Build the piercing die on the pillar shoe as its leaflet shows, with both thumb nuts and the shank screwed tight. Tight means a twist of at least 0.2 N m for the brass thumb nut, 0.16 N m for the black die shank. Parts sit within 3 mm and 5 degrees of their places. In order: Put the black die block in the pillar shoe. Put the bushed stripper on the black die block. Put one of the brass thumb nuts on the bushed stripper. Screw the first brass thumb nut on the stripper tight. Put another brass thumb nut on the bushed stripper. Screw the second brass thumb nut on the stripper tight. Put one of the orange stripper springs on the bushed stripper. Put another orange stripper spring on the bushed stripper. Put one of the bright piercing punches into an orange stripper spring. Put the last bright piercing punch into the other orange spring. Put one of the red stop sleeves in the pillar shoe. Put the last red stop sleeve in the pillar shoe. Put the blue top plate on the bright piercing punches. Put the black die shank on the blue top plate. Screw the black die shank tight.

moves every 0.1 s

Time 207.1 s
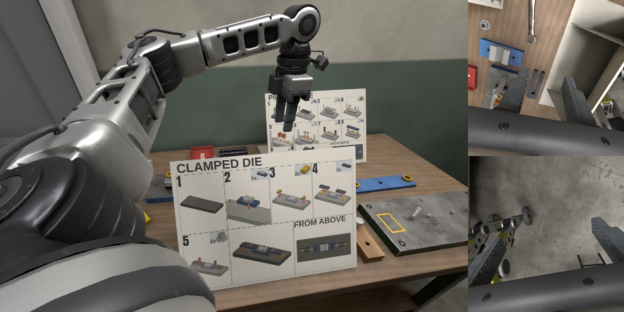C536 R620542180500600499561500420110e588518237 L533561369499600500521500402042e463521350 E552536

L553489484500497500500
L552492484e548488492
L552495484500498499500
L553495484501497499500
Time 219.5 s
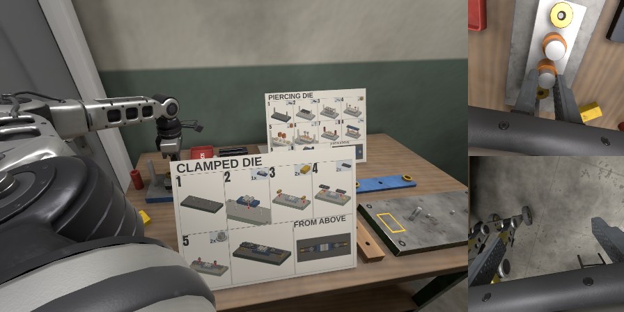C536 R620542180500600499561500420110e588518236 L452609385501600498511498401021e412539328 E552536

hold
L500500500500500500515
hold
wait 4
L500500501
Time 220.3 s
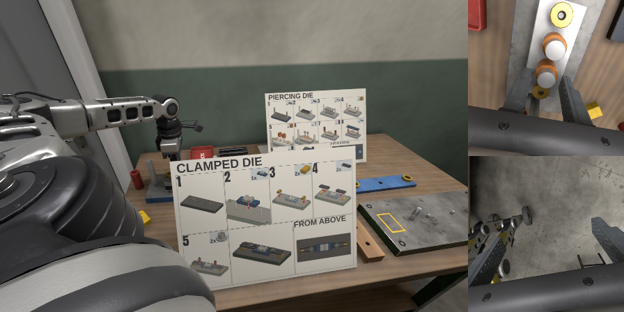C536 R620542180500600499561500420110e588518237 L452609385501600498511498401036e412539328 E552536

hold
hold
hold
L500494500
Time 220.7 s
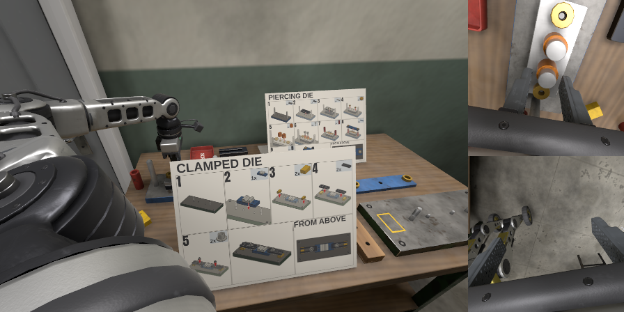C536 R620542180500600499561500420110e588518236 L452609385501600498511498401036e412539328 E552536

L500488500500501500500
L499479500500503500500
L499472500500505500500
L499468500500506500500
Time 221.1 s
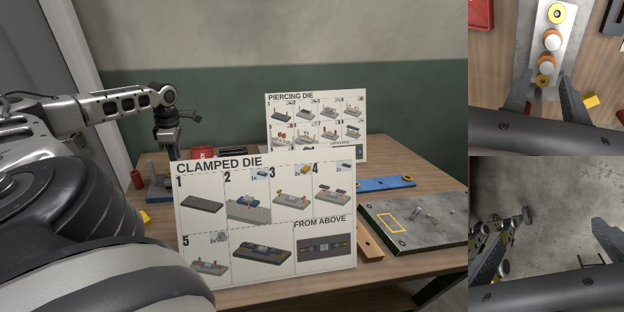C536 R620542180500600499561500420110e588518237 L452599386501600499506499400036e411539327 E552536

L499468499500507500515
L500475499500505500500
L501484500500503500500
L501493500500502501500
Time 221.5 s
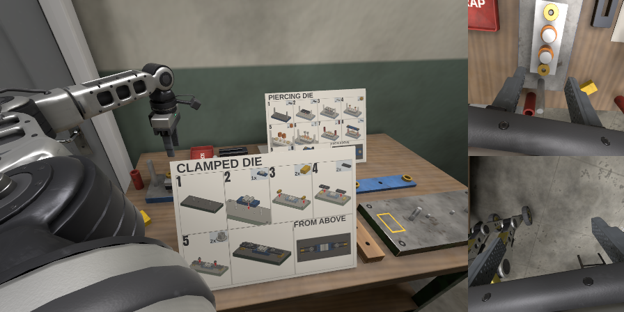C536 R620542180500600499561500420110e588518237 L452590385501600499499499400051e410539327 E552536

hold
L500500500500500500500
hold
B500500501
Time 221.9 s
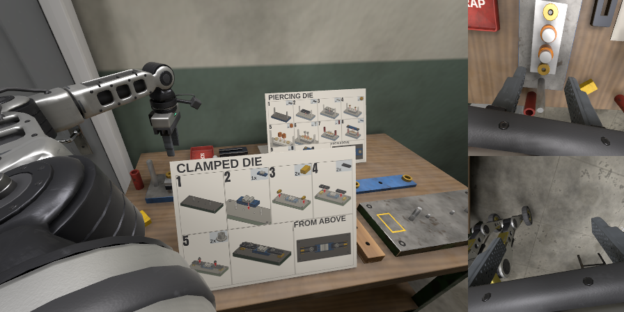C536 R620542180500600499561500420110e588518236 L452590385500600499499499400051e411539327 E552536

B500500508
B500500522
R500500501 L499501500 B500500539
L498501500 B500500553
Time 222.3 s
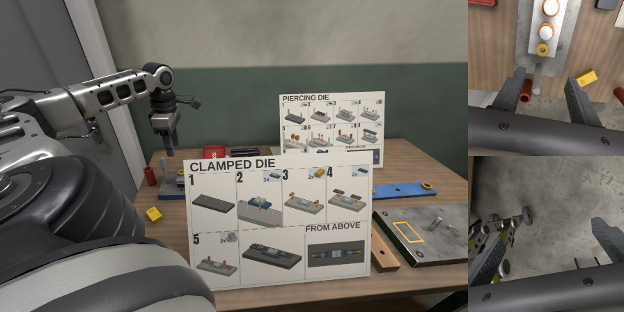C536 R620542180500600499561500420110e588518235 L452590385500600499499499400051e412539329 E552536

B500500563
R500500501 L499500500 B500500568
B500500570
B500500568
